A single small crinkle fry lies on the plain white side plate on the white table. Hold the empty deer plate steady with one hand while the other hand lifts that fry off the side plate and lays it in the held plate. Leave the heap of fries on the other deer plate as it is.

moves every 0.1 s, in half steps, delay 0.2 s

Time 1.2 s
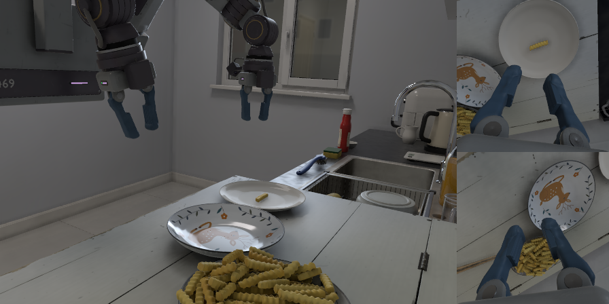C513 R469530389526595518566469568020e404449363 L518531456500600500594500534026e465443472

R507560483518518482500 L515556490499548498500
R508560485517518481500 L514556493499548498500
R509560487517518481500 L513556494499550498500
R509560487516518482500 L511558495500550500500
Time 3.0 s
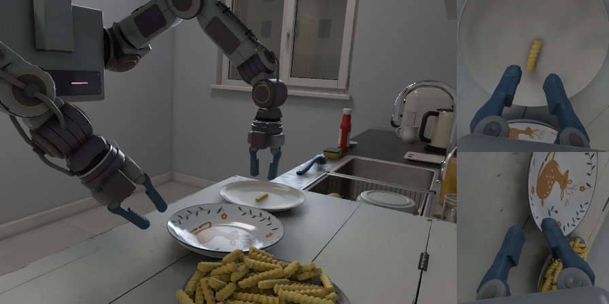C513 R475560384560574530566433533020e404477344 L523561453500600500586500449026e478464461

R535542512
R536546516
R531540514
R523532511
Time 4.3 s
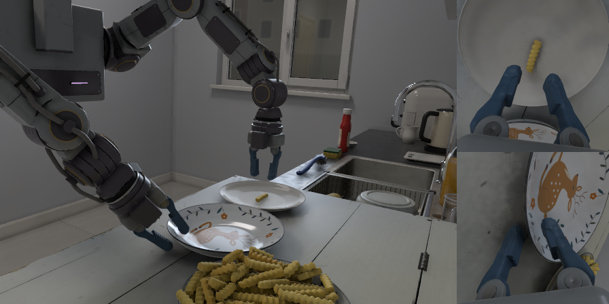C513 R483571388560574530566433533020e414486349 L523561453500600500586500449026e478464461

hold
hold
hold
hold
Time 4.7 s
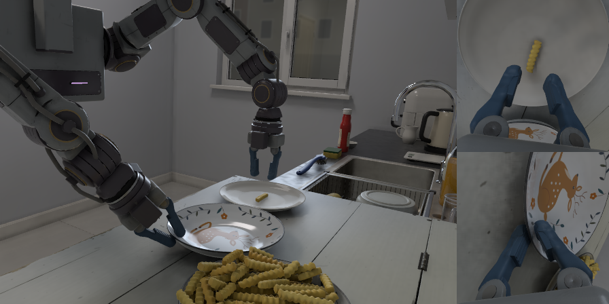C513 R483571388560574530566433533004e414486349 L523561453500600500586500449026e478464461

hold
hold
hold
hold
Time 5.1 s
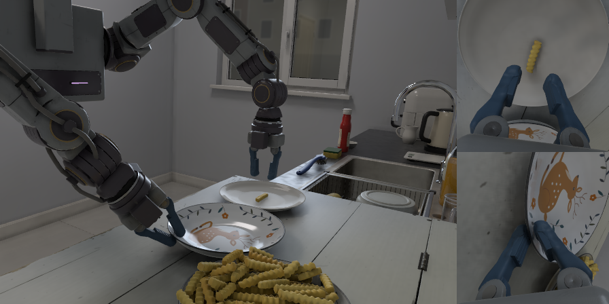C513 R483571388560574530566433534003e414486349 L524561453500600500586500449026e478464461

L500520500
R499500498 L500540500
L501558502
L499560503
L499554503
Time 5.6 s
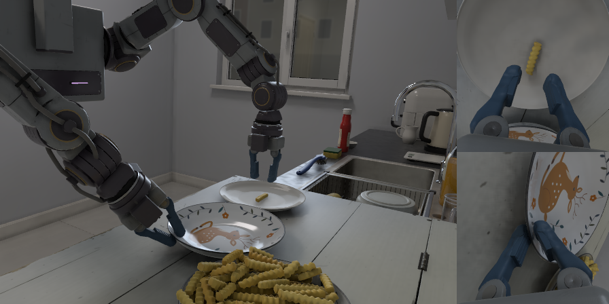C513 R483571388560574530566433534003e414486349 L524565453499600500586501449026e480468461

L498540501
L500526500
hold
hold
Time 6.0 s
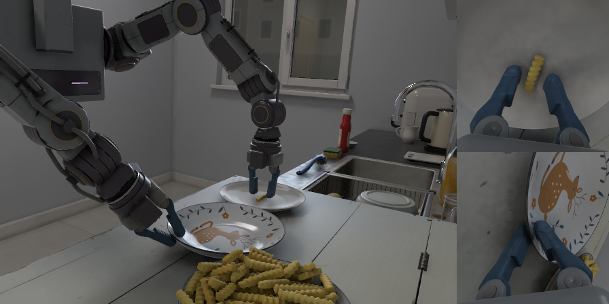C513 R483571388560574530566433534003e414486349 L524574453499600500586501449026e482474460

L500502500500500500483
hold
hold
hold
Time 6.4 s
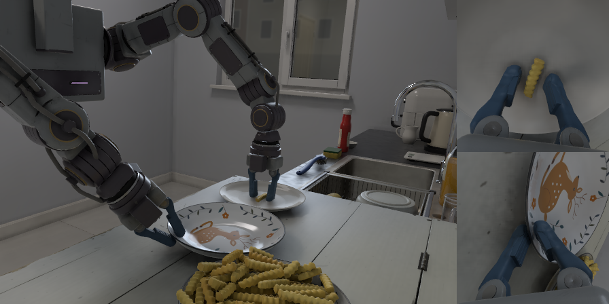C513 R483571388560574530566433534003e414486349 L524574453500600500586500449024e482474460

hold
L499500498500500500497
hold
hold
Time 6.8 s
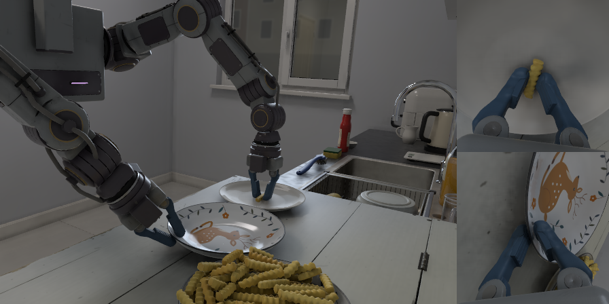C513 R483571388560574530566433534003e414486349 L524574453500600500586500449009e482474460

L500500500
hold
hold
L497480495
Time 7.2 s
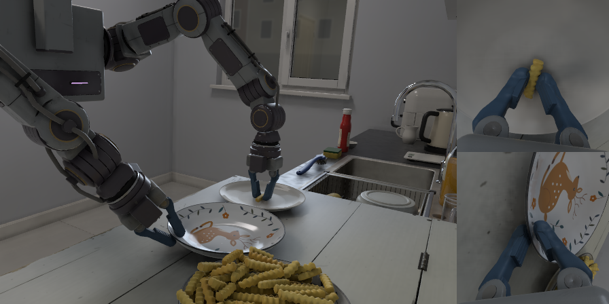C513 R483571388560574530566433534003e414486349 L524574453500600500586500449009e482474460

L496460487
L488438466
L479430441
L469434417
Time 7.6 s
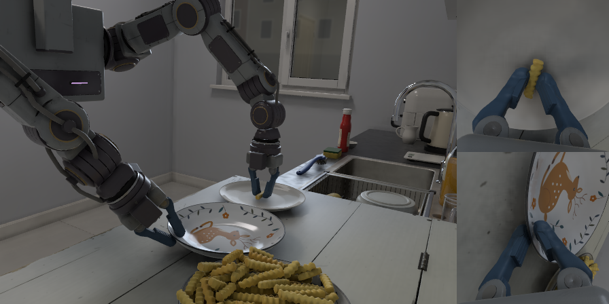C513 R483571388560574530566433534003e414486349 L523572452500600500586500449009e481472460

L463446398
L459462387
L456478379
L454492376
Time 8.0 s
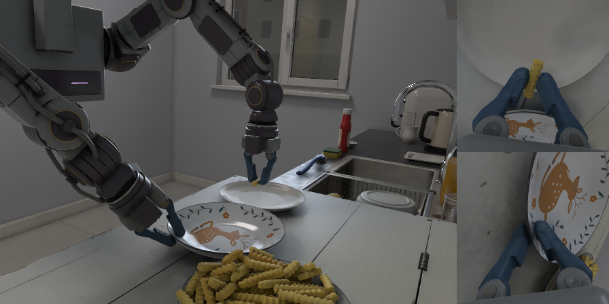C513 R483571388560574530566433534003e414486349 L518560438500600500586500449009e473464455

L451506375
L450520377
L453534383e492556464
L461552399
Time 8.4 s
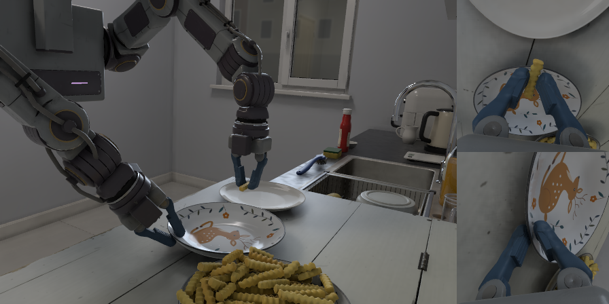C513 R483571388560574530566433534003e414486349 L511559418500600501586500449009e469469448

L469564417
L480566448
L488558470
L497540488
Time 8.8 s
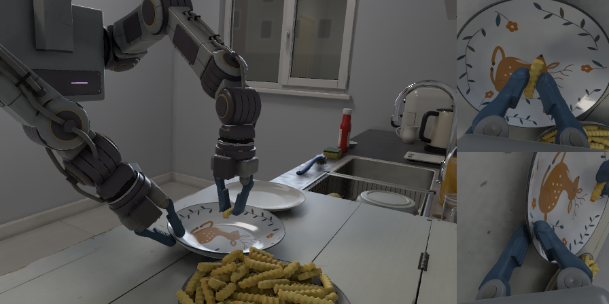C513 R483571388560574530566433534003e414486349 L504567401499600501586501449009e468481442

L500524496
hold
L502504499
hold
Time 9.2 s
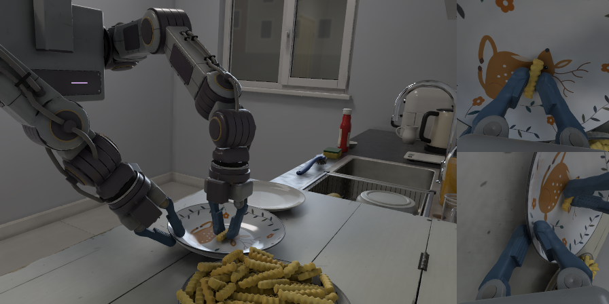C513 R483571388560574530566433534003e414486349 L503574399499600500586501449009e469486442

hold
hold
L500502500500500500511
hold
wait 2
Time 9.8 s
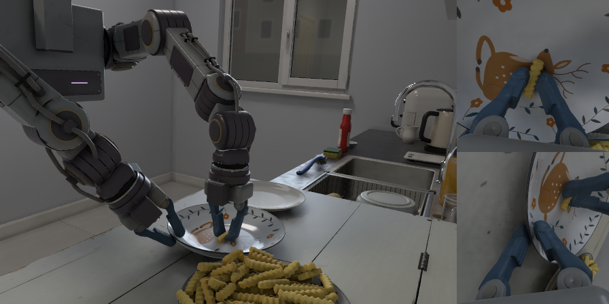C513 R483571388560574530566433534003e414486349 L503574399500600500586500449009e469486442

hold
hold
L500496500
L500486500
R499500498500502500514 L497470499500500500540
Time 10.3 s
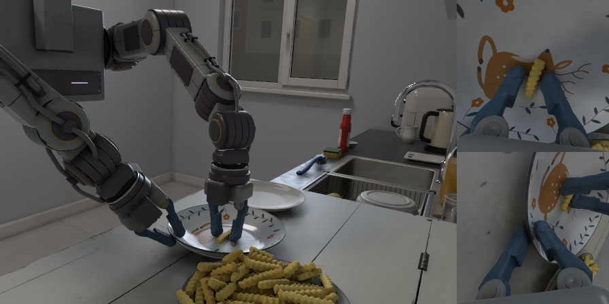C513 R483571388560574530566433534003e414486349 L503574399500600500586500449020e469486442

L496452500500500500540
L492436506500500500540
L488420512500500500540
R495494498 L482412522500500500539e484410523
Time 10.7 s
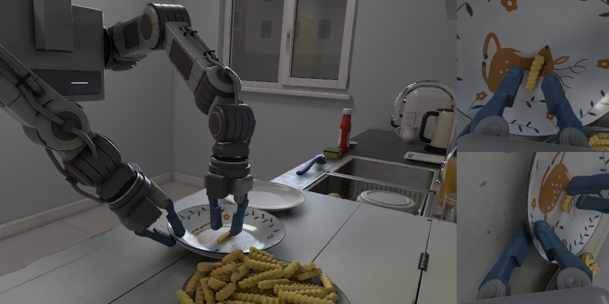C513 R483571388560574530566433534010e414486349 L503569399500600500586500449028e467479442

R487484495 L475410532
R473464486500500500540 L469418537e483410539
R458444478500500500540 L468428540
R446424470500500500540 L469442537e486434540
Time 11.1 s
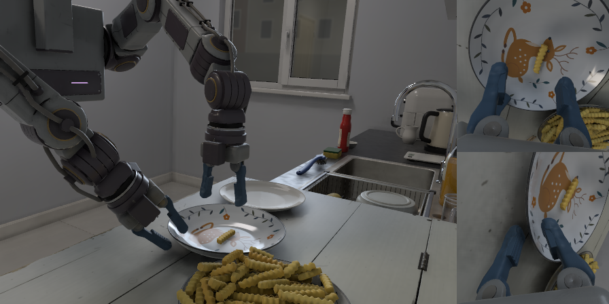C513 R483570388560574530566433533020e413485349 L500556402500600499586499449059e465468445

R442408468501498502540e416436467 L472454533
R447408472 L479470526
R457418480 L487484515
R471442490500500500500
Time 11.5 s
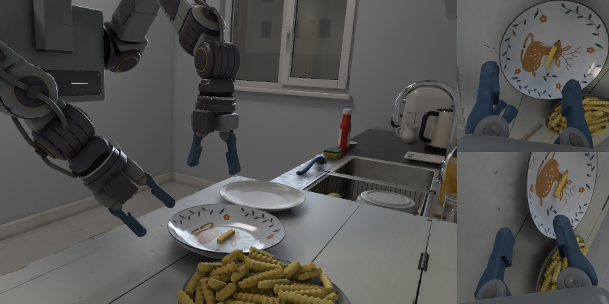C513 R473556382560574530566433533054e399473343 L495545409500600499586499449071e462454452

R485466496
hold
hold
hold
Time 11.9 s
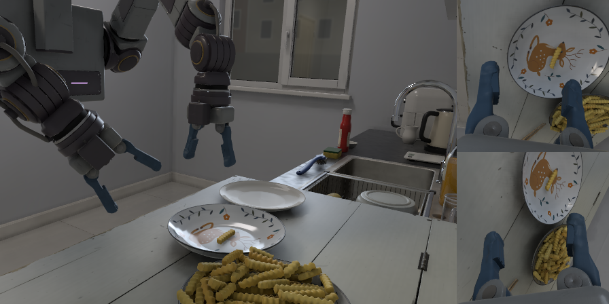C513 R469547381560574530566433533072e393469342 L494543410500600500586500449071e461453453

hold
hold
hold
hold
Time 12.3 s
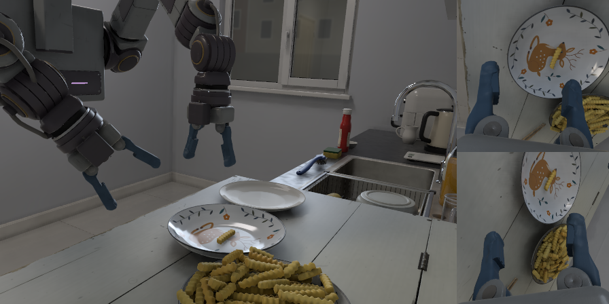C513 R469547381560574530566433533072e393469342 L494543410500600500586500449071e461453453

hold
hold
hold
hold
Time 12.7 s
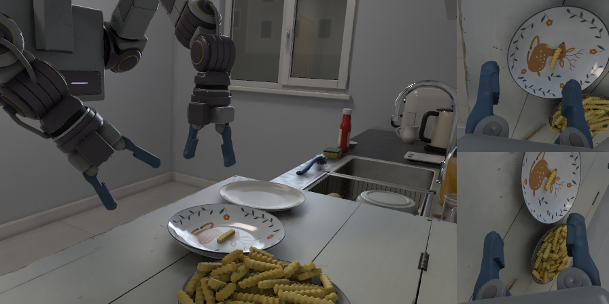C513 R469547381560574530566433533072e393469342 L494543410500600500586500449071e461453453

done
